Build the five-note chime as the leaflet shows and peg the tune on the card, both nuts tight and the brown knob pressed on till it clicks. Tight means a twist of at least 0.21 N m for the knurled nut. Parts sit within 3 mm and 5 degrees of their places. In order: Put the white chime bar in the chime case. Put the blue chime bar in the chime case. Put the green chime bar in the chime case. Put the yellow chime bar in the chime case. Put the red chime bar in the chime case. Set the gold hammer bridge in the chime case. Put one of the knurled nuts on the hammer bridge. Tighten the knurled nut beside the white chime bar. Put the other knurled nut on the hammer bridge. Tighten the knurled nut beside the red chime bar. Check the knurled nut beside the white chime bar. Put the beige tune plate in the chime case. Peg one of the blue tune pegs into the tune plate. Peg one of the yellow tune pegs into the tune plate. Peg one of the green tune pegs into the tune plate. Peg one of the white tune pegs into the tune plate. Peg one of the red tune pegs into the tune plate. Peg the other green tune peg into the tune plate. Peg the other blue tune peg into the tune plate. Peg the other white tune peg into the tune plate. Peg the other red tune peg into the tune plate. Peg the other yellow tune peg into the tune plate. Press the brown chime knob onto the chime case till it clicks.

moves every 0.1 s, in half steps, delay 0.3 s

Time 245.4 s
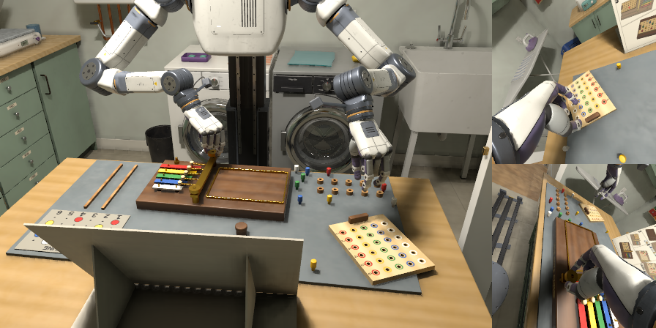C529 R473638524500600500579500438012t515528624i515566625m506545563r490543556l478542551e381597577 L565625459500600501470500595012t511474624i521428625m506466578r488433621l482467568e606591549

R500502500500540500500
R500502500500546503500
R499500502500544503500i502490497
R499500502500538500500
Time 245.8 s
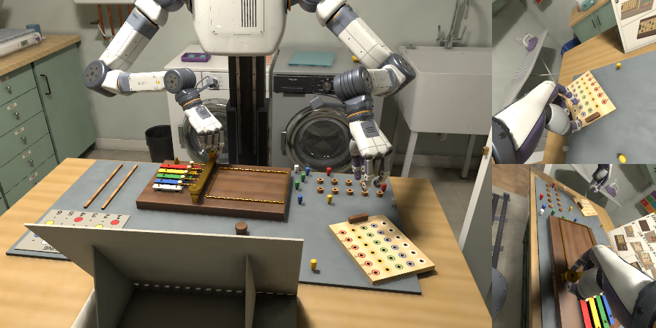C529 R473638524501600500571499430012t514529624i515566626m506545563r490543556l478542551e383600580 L565625459500600501470500595012t511474624i521428625m506466578r488433621l482467568e606591549

R500502500500528500500
R500502500500518500500t502512497i502485496
R499502502499510502500t502516496i502482495
Rt502516495
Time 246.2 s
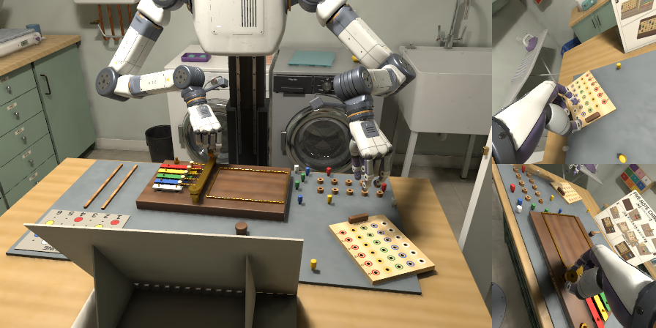C529 R473638524500600500548500412012t515528624i515567625m506545563r490543556l478542551e390606585 L565625459500600501470499595012t511474624i521428625m506466578r488433621l482467568e606591549

hold
Rt502515496i503483495
Rt501510498i502490498
Rt500503499i500497499m500500501r500500501l500500501
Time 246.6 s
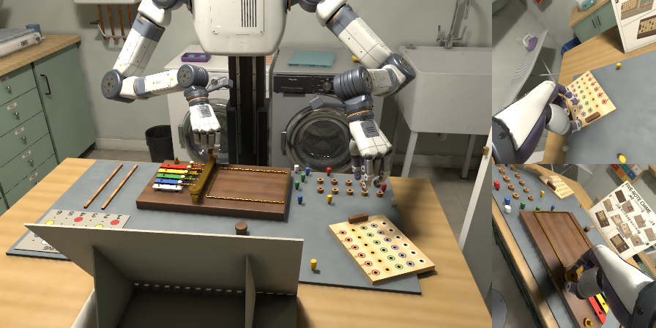C529 R473638524500600499537499407011t515529624i515566625m506545563r490543556l478542551e393608587 L565625459500600501470500595012t511474624i521428625m506466578r488433621l482467568e606591549

Rt500495500i500504500m500500502r500499502l500499502
Rt498496500i502504500m500500503r500499502
Rt492498500i508502500m500500503r500499502l501499502
Rt486503500i512497500r500500502
Rt485507500i514493500m500500502l501500502
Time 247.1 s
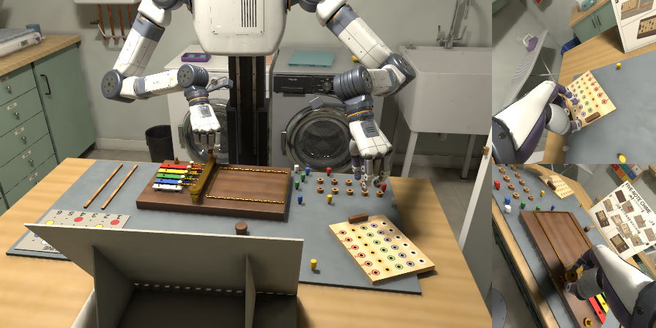C529 R472638524500600499537500407015t515527624i515569625m506545564r490542557l478541552e393608587 L565625459500600501470500595012t511474624i521428625m506466578r488433621l482467568e606591549

Rt490508500i509492500r500500501
Rt499509500i502491499m500500502r500500501
Rt506510499i496490498r500500501
Rt509510499i494490498l500500501
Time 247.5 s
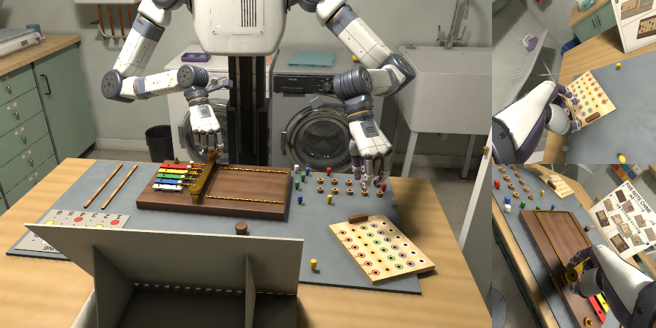C529 R472638524500600499537500407011t500529625i530566626m506544567r490542559l478540554e392608587 L565625459500600501470500595012t511474624i521428625m506466578r488433621l482467568e606591549

Rt509506500i495493498r500500501
Rt509505500i495493498
Rt509505499i494494497
Rt510505498i494494497
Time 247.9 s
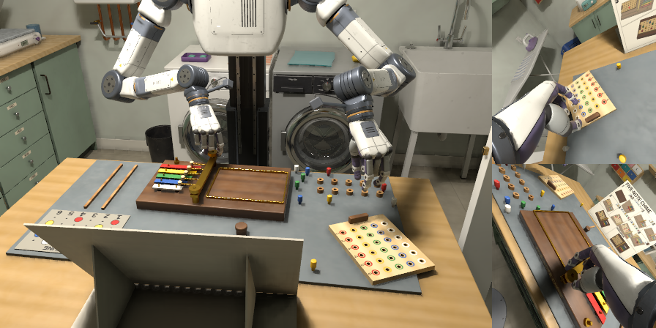C529 R472638524500600499537500407002t500536624i530561625m506544568r490542560l479541555e393608587 L565625459500600501470500595012t511474624i521428625m506466578r488433621l482467568e606591549

Rt511506498i493493497m500500501
Rt511507498i493492497
Rt511508497i494492497
Rt510509497i495491497
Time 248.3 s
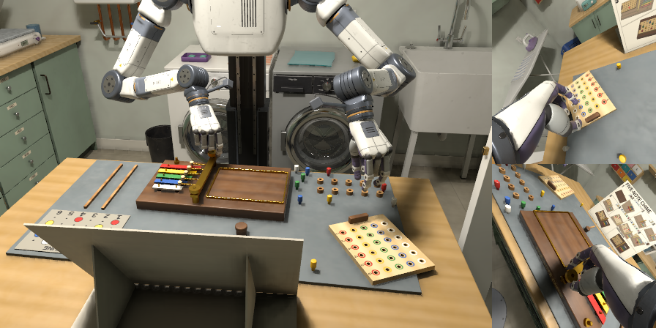C529 R473638524500600499537500407007t504532624i525564626m506545569r490542561l478541556e393608587 L565625459500600501470500595012t511474624i521428625m506466578r488433621l482467568e606591549

hold
Rt503499500i497501500
Rt501496500i498504500
Rt500496500i500504500
